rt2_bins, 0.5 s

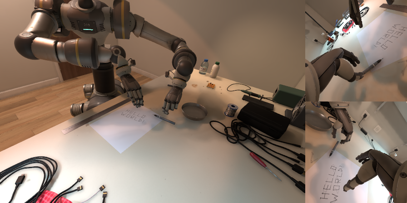R 576 242 851, 2 2 -100, 79 62 3, 80, tips 13 -7 104, 18 85 105, 3 85 105, -10 86 102, -24 85 87. L 593 398 804, 0 1 -100, -81 58 1, 25, tips 13 -20 104, 20 -59 105, 5 -58 105, -8 -34 55, -18 -33 50. Camera 1106 242 1202, -82 13 -56, 10 99 7

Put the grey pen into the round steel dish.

0 128 128 128 128 128 128 2 128 128 128 128 128 128 128 128 128 128 128 128 128 128 128 130 124 116 126 127 124 174 128 128 128 128 128 128 128 128 128 128 128 128 128 128 128
